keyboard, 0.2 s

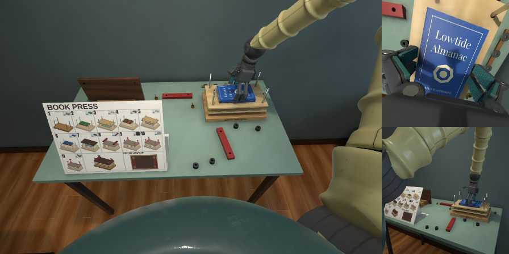R 222 609 704, -15 99 -1, -6 0 100, 112. Head -14 52. Camera 723, 0 78 62, 100 0 0

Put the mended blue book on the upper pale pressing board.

-
